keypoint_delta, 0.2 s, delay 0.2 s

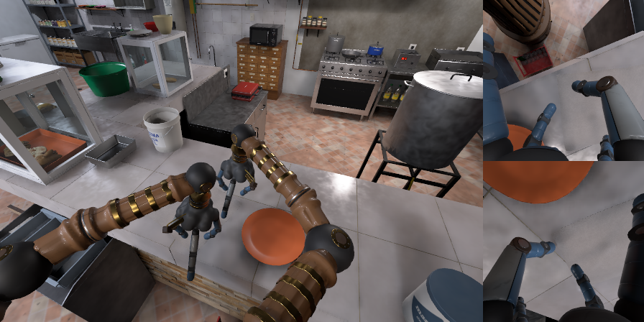R -36 685 617, -14 99 3, -96 -14 25, 52, tips 0 -36 179, 146 0 157, 0 36 179, -146 0 158. L -164 685 406, -19 98 -2, -98 -19 -4, 53, tips 0 36 179, 146 0 157, 0 -36 178, -144 0 159. Camera 771, 0 65 76, 100 1 0

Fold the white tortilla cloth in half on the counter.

R444470532515495488526508500t500500500i500500500m499500500r500500500 L431470528530511522520494486t500500500i500500501m500501500r499500499
